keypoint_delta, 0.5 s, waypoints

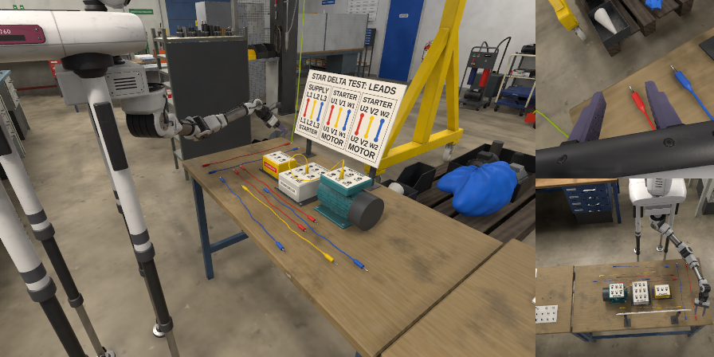R 86 518 1546, 70 67 25, 27 7 -96, 50. Base. Camera 610, 0 47 88, 100 1 0

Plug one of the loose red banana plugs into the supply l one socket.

R511534495496504499504494501 B500500500
